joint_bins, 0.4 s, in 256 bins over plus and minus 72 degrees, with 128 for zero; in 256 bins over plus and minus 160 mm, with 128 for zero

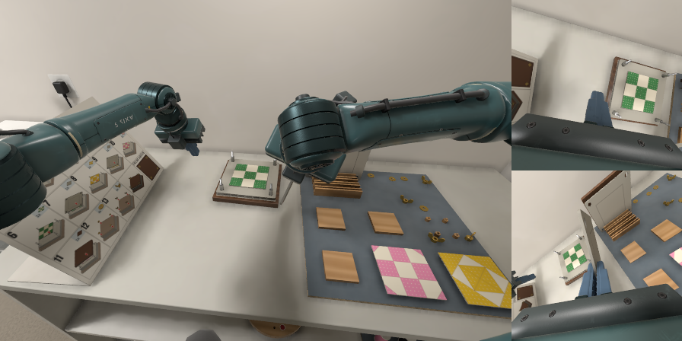R joints 103 41 -93 131 58 -105 126, 449 -176 240, 66 -28 -69, -57 -79 -23, 4. L joints 89 6 -91 40 -91 64 15, 698 47 139, 37 -22 -90, -34 -94 9, 0. Torso joints 340. Base. Head -12 38. Camera 114 -17 500, 77 -16 -61, -20 -98 0

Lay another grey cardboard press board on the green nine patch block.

130 116 117 126 114 124 112 0 128 128 128 128 128 128 128 0 128 128 128 128 128 128
